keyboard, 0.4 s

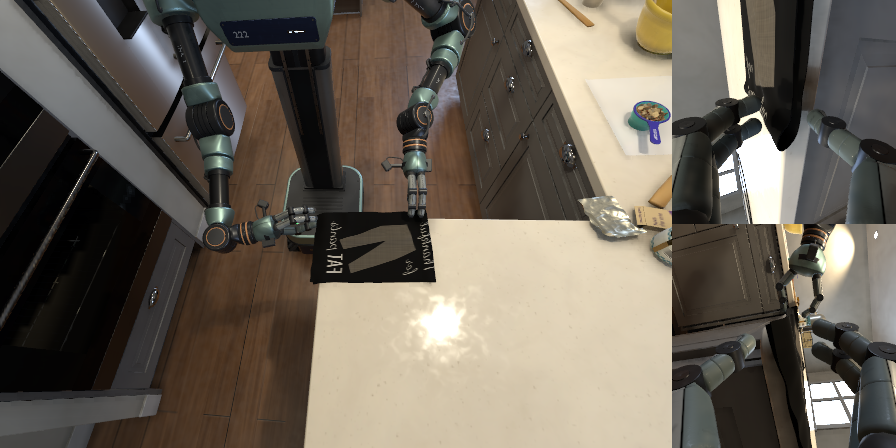R -122 672 375, 98 5 21, 8 -99 -13, 50, tips 0 -34 145, 12 33 146, -12 33 146. L 140 664 384, -6 42 -90, 2 91 42, 40, tips 0 30 146, 12 -28 147, -12 -28 147. Camera 1586, -8 88 47, 100 9 0

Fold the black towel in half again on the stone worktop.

R> d4 r1
